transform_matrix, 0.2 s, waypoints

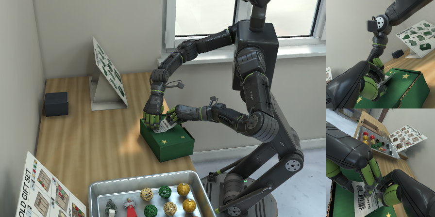R 410 273 894, -6 5 -100, 14 99 4, 9, tips 14 35 125, 21 57 125, 4 59 125, -13 58 122, -28 60 110. L 347 251 913, 60 -14 -79, -80 -9 -59, 16, tips 15 -32 123, 23 -65 125, 6 -61 124, -10 -40 63, -21 -39 56. Base. Camera 188 1630 1791, 12 -85 -51, -99 -16 2
right matrix: -0.988 0.140 -0.059 0.410 0.137 0.989 0.050 0.273 0.065 0.041 -0.997 0.894; gripper: 0.009; thumb: 0.014 0.035 0.125; index: 0.021 0.057 0.125; middle: 0.004 0.059 0.125; ring: -0.013 0.058 0.122; little: -0.028 0.060 0.110
left matrix: -0.011 -0.799 0.602 0.347 -0.986 -0.092 -0.140 0.251 0.167 -0.595 -0.786 0.913; gripper: 0.016; thumb: 0.015 -0.032 0.123; index: 0.023 -0.065 0.125; middle: 0.006 -0.061 0.124; ring: -0.010 -0.040 0.063; little: -0.021 -0.039 0.056
base: 0.000 0.000 0.000

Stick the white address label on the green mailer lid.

right matrix: -0.988 0.140 -0.065 0.410 0.137 0.990 0.045 0.271 0.070 0.036 -0.997 0.884; gripper: 0.017; thumb: 0.013 0.031 0.126; index: 0.021 0.058 0.125; middle: 0.003 0.069 0.130
left matrix: -0.047 -0.798 0.601 0.342 -0.984 -0.065 -0.165 0.249 0.171 -0.599 -0.782 0.915; gripper: 0.033; thumb: 0.015 -0.022 0.124; index: 0.023 -0.070 0.125; middle: 0.006 -0.070 0.125; ring: -0.010 -0.040 0.065; little: -0.021 -0.039 0.058
